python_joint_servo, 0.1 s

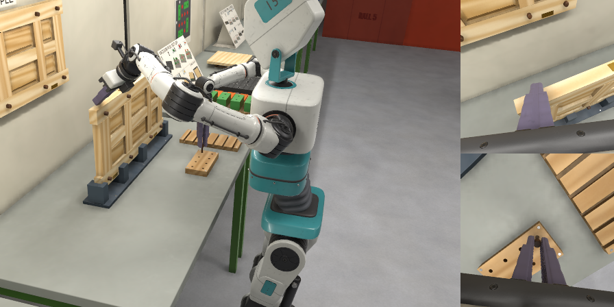R joints 87 61 -96 117 85 -83 -78, 399 -270 65, 0 0 -100, -72 -69 0, 13. L joints 124 37 -106 91 88 -59 -137, 644 144 367, 69 -19 -70, -27 -96 0, 0. Torso joints 396. Base. Camera -90 1496 939, 18 -88 -45, -97 -23 6
right.servo_j([1.525, 1.073, -1.675, 2.038, 1.486, -1.453, -1.365])
right.gripper.move(0.013)
left.servo_j([2.171, 0.654, -1.854, 1.591, 1.533, -1.025, -2.399])
left.gripper.move(0.000)
torso.move(0.396)
base.move(0.000, 0.000, 0.000)

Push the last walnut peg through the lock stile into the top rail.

right.servo_j([1.585, 1.073, -1.670, 2.041, 1.540, -1.495, -1.368])
right.gripper.move(0.000)
left.servo_j([2.168, 0.650, -1.865, 1.589, 1.536, -1.025, -2.398])
